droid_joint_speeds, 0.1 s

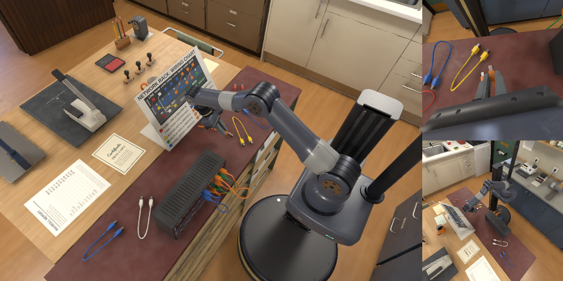R joints 92 69 45 -9 102 -14, 9 -494 952, -14 59 -80, 97 23 0, 13. Torso joints 583. Base. Camera 697 -90 2005, -47 -33 -82, -57 82 0

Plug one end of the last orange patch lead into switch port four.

[-0.03, -0.39, 0.26, -0.13, -0.04, -0.34, 1.00, -0.001, 0.000, 0.000, 0.00]
